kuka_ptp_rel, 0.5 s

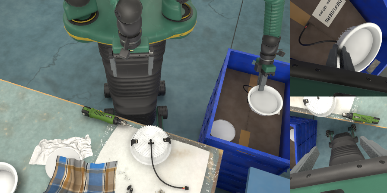R joints -26 11 6 111 -1 58 33, 381 4 1031, 0 0 -100, 0 -100 0, 110. L joints 82 71 2 91 60 24 -47, 227 635 667, 38 3 -92, 92 3 38, 9. Torso joints 630. Base. Camera 971 16 1756, -55 3 -83, 6 100 0

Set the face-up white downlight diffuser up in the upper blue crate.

L: PTP_REL {A1 0.79, A2 13.90, A3 1.03, A4 -12.83, A5 -0.35, A6 -1.12, A7 -1.35}
L: GRIP(0.0)
